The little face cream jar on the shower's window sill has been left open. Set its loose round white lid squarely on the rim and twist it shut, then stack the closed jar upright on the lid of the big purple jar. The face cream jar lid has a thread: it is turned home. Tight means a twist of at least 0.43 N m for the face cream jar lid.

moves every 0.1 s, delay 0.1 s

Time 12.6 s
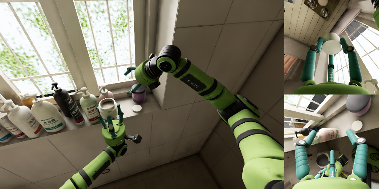C541 R487586362446571545583535543085e574578313 L472576312500400500579500561052e431620256

R512563517501505500500 L500500500500519500500
R511559514500504500500
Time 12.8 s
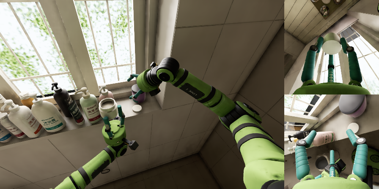C541 R489596365447571547584535541085e577583311 L472576312500400500591500542052e430618258

R510553511500504500500
R508546508500504500500
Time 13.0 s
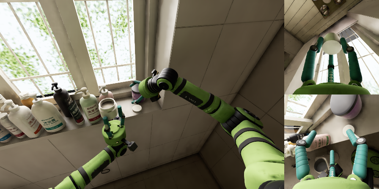C541 R491606367449571548585535539085e578587308 L472576312500400500592500540052e429618258

R506537506
R504523503
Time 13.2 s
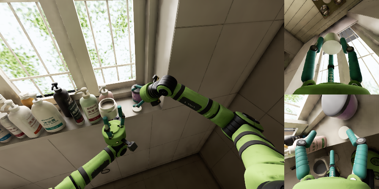C541 R493614369450571549586535537085e579590306 L472576312500400500592500540052e429618258

hold
hold
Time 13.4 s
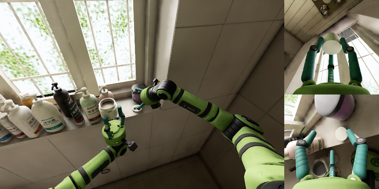C541 R493618369450571550586535536085e579592305 L472576312500400500592500540052e429618258

R500500500
hold
R499501501
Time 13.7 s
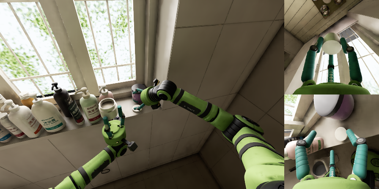C541 R493618370450571550586535536085e580592304 L472576312500400500592500540052e429618258

R497509505
R493521510
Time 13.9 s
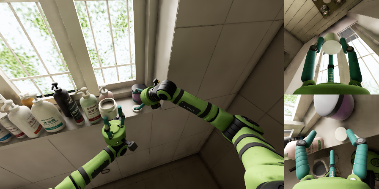C541 R493618370450571550586535536085e580592304 L472576312500400500592500540052e429618258

R490531513
R489535513
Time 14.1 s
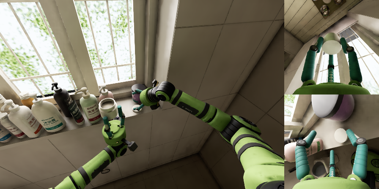C541 R492622372450571550586535536085e578593305 L472576312500400500592500540052e429618259

R491531510
R493525508
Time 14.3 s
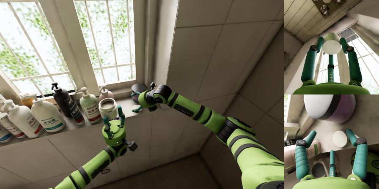C541 R490628374450571550586535536085e576595305 L472576312500400500592500540052e429618258

R496516504
hold
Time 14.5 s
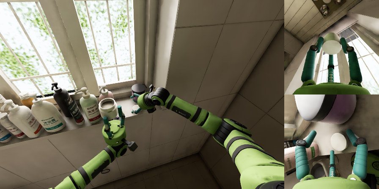C541 R489632375450571550586535536085e573597304 L472576312500400500592500540052e429618258

hold
R500500500500500500462
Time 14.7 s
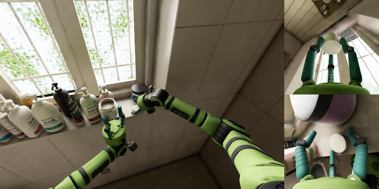C541 R489633375450571550586535536085e573598304 L472576312500400500592500540052e429618258

hold
hold
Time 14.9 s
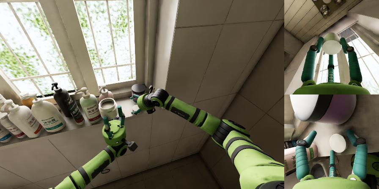C541 R489633375450571550586535536079e573598304 L472576312500400500592500540052e429618258

hold
hold
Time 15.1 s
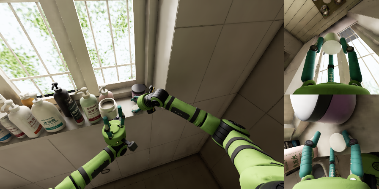C541 R489633375450571550586535536065e573598304 L472576312500400500592500540052e429618258

R500495499
R502489498
R503480497
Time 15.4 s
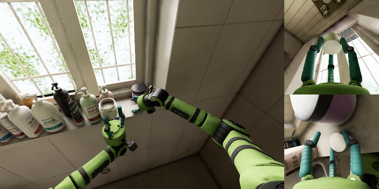C541 R489633375450571550586535536065e573598304 L472576312500400500592500540052e429618258

R505474496
R505472495
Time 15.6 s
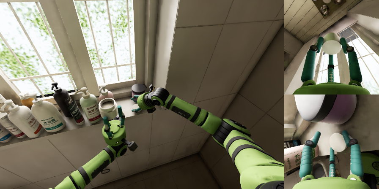C541 R489630375450571550586535536065e573597304 L472576312500400500592500540052e429618258

R505473495
R503481497
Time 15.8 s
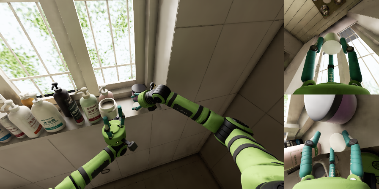C541 R490626374450571550586535536065e575595305 L472576312500400500592500540052e429618258

R501489498
hold
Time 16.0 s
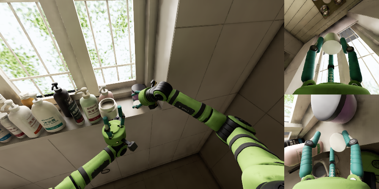C541 R491622373450571550586535536065e576594306 L472576312500400500592500540052e429618258

hold
hold
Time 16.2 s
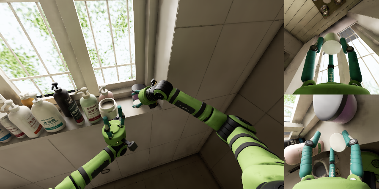C541 R491621373450571550586535536065e576594306 L472576312500400500592500540052e429618258

R497488497500499500500
R493475493500497500500
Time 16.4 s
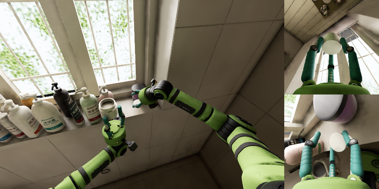C541 R491621373450571550586535536065e576594306 L472576312500400500592500540052e429618258

R488459489500495500500
R485451486500494500500e495478514
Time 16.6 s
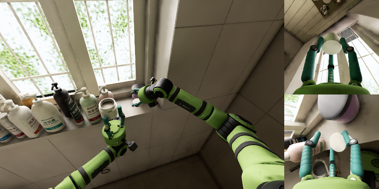C541 R489614371449571549585535538065e575592307 L472576312500400500592500540052e429618258

R482444483500493500500e492477515
R481440480500493500500e489474516
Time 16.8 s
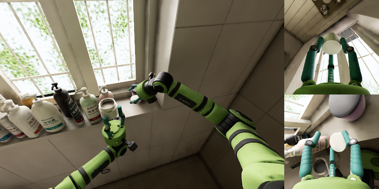C541 R487608370448571547584535541065e575590308 L472576312500400500592500540052e429618258

R480437477500493500500
R480437475500493500500
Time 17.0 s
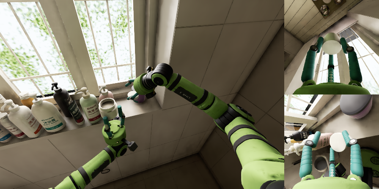C541 R484598366446571545583535544065e573586311 L472576312500400500592500540052e429618258

R481438472500493500500
R481439469500493500500
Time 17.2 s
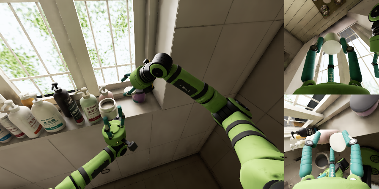C541 R481588362444571543581535547065e570581314 L472576312500400500592500540052e429618258

R482441465500493500500
R483444460500494500500
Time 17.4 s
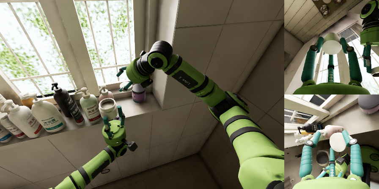C541 R477577357442571541579535550065e567576316 L472577312500400500592500540052e429618258

R484449455500494500500
R485454449500495500500
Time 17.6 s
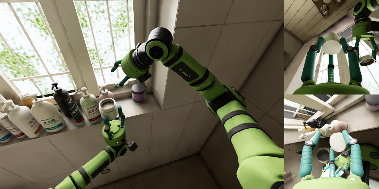C541 R475568350441571539577535553065e564571318 L472577312500400500592500540052e429618258

R487462445500495500500
R489470442500495500500
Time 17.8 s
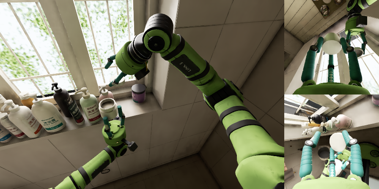C541 R472560342440571537576535555065e561567320 L472577312500400500592500540052e429618258

R492481442499495500500
R495490444499496500500
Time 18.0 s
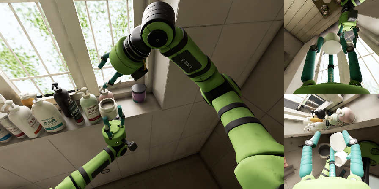C541 R470555330439571535574535558065e556561321 L472576312500400500592500540052e430618258

R497501451499497500500
R499509458500497500500
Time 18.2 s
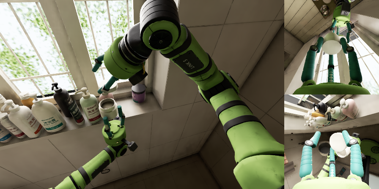C541 R469554323438571534573535559065e555560321 L472576312500400500592500540052e430618258

R499517472
R500522484
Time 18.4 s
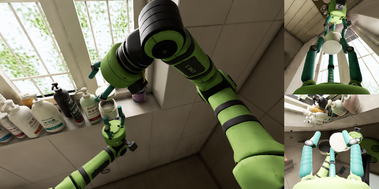C541 R469556316437570534572535560065e553560321 L472576312500400500592500540052e430618259

R500522495
R501519499
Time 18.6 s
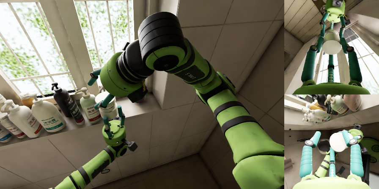C541 R469559314437570533571535561065e553561321 L472576312500400500592500540052e429618259

R500512500
hold
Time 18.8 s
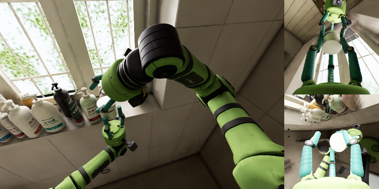C541 R469562314438571534572535560065e554564321 L472577312499400500592499540053e430618258

hold
hold
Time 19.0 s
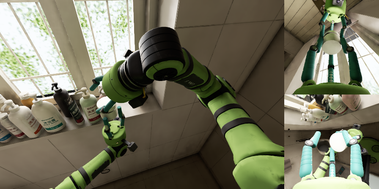C541 R469563314437570533571535560065e554564321 L471577312500400500592500540052e430618258

hold
L501497501500484500500
L501497500500468500500
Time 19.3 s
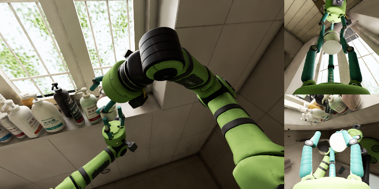C541 R469563314437570533571535560065e555564321 L471577312500400500592500540052e430618258

L501497500500448500500e507507493
L501497500500437501500
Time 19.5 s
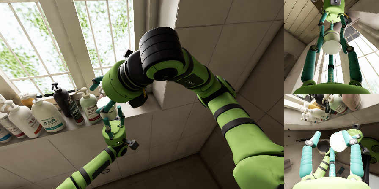C541 R469563314437570533571535561065e554564321 L471577312500400500582500557052e431620257

L501497500500430501500
L501497500500428501500
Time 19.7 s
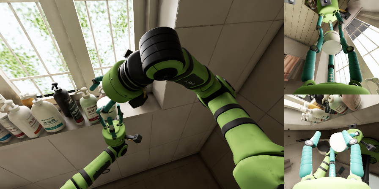C541 R469562314437570533571535561065e554564321 L471577312500400500564500577052e432620256

L501497500500427500500
L501497500500427500500
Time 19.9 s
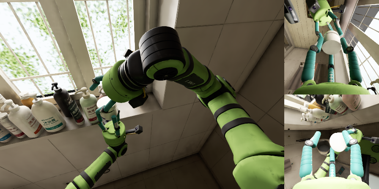C541 R469562314437570533571535561065e555564321 L471577312500400500528500596052e434622254

L501497500500427500500
L501498500500427500500
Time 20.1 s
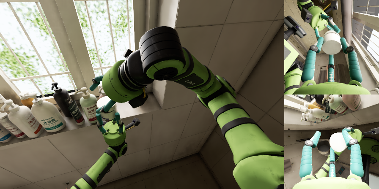C541 R469562314437570533571535561065e554564321 L471577312500400500477500597052e440624251

L501498500499428500500
L501498500499428500500
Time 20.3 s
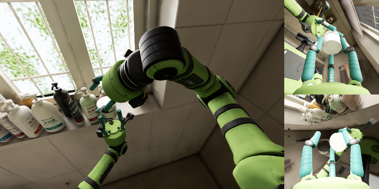C541 R469562314437570533571535561065e555564321 L471577312500400499439500579052e444625249

L501498500499428500500e522504490
L501498500499427500500e514502494
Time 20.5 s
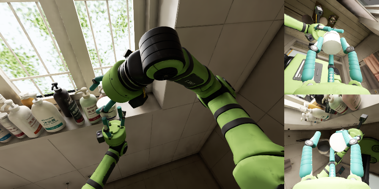C541 R469562314437570533571535561065e555564321 L471577312499400500418500557052e446626248

L501498501499427500500e508501497
L501498501499427500500e503501498
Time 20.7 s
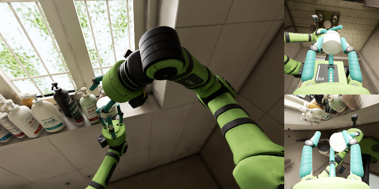C541 R469563314437570533571536560065e554564321 L471577312500400499402500519052e449626247

L500498501499427500500e500501499
L501498501499428500500e498501499
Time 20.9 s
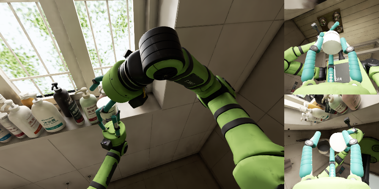C541 R469563314437570533571535560065e554564321 L471577312499400499402501478052e450626247

L501498500499428500500e499500499
L501498500499428501500e499500499
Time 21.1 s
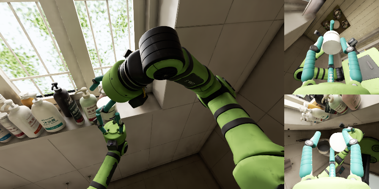C541 R469563314437571533571535560065e554564321 L472577312499400499420501440052e450626247

L500498500499427501500e498500499
L500498500499428501500e500501499
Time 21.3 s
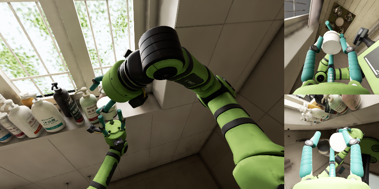C541 R469563314437571533571535560065e554564321 L472577312499400499450501413052e450626247

L500498500500431500500e500501499
L501498501500437500500e499500500
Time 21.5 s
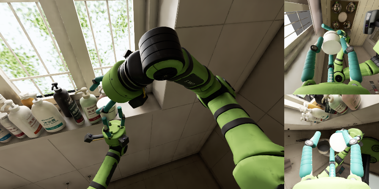C541 R469563314437570533571535561065e554565321 L471577312500400500490500401052e450626246

L501499501500447500500
L501499501499457501500e500500499
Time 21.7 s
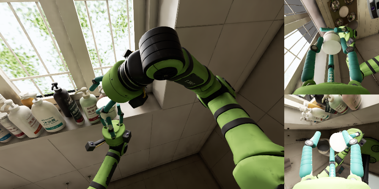C541 R469563313437571532571535562065e555565321 L471576312499400499526500403053e450626246

R500501500499502500500 L500499501499472500500
L499499501499485500500
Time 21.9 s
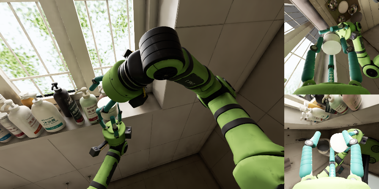C541 R469563314437570533570535562065e555565321 L472576312500400499554501416053e450626246

hold
hold
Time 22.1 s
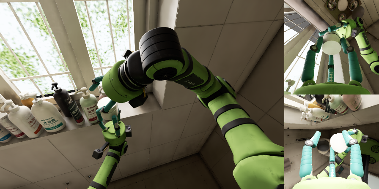C541 R469563314437570532570535562064e555565321 L472576312500400499559501419053e450626246

hold
L499499501499498500532
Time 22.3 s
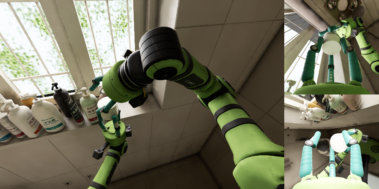C541 R469563314437570532570535562064e555565321 L472576312500400499559501420052e450626246

hold
hold
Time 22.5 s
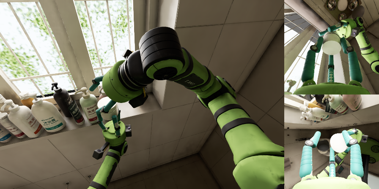C541 R469563314437571532571535561064e555565321 L472576312500400500560501420057e450626246

hold
hold
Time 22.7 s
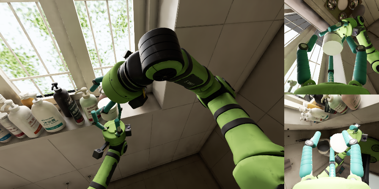C541 R469563314437571533572535560064e554565321 L472576312500400500561500420084e450626246

hold
R500493500
R500481500
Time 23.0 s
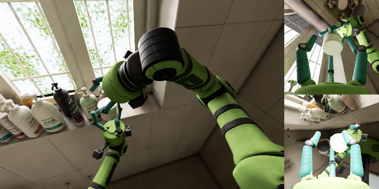C541 R469563314437571533572535560064e554565321 L472576312500400500561500421085e450627246

R501469507500503500500e497473502
R504463521500509500500e503462500
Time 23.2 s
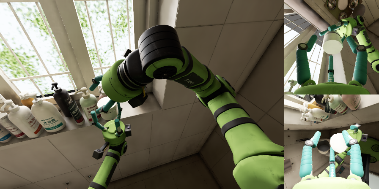C541 R469560314437571533571535560064e553561321 L472576312500400500561500421085e450627246

R508468537500515500500e509466499
R512478552500519500500
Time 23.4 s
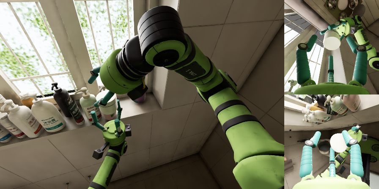C541 R469555316439571535573535558064e554558321 L472576312500400500561500421085e450627246

R515491561500520501500
R516502565500521500500
